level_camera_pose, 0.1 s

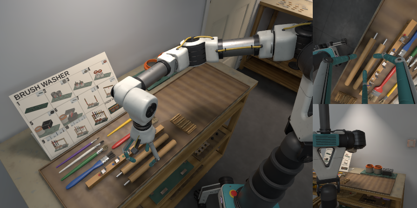R -34 770 462, 0 100 0, -71 0 71, 62, tips 0 -36 200, 32 19 199, -33 19 199. Base. Camera 851, 1 72 70, 100 -2 0
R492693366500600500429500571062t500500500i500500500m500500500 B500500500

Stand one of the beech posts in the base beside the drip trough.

R492697365500600500429500571045t500508500i493496500m507496500
